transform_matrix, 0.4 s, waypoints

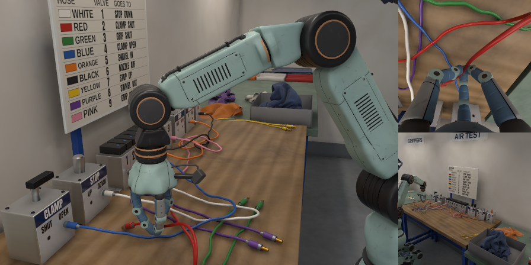R 448 220 57, 0 1 -100, 31 95 1, 0, tips 0 -9 146, 4 0 148, -5 1 149. Base. Camera 175 803 461, 28 -91 -30, -96 -29 -1
matrix: -0.950 0.313 -0.001 0.448 0.313 0.950 0.006 0.220 0.003 0.005 -1.000 0.057; gripper: 0.000; thumb: 0.000 -0.009 0.146; index: 0.004 0.000 0.148; middle: -0.005 0.001 0.149
base: 0.000 0.000 0.000

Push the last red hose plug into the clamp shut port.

matrix: -0.949 0.315 0.000 0.442 0.315 0.949 0.006 0.212 0.002 0.006 -1.000 0.050; gripper: 0.052; thumb: 0.000 0.020 0.124; index: -0.036 -0.020 0.106; middle: 0.035 -0.021 0.106
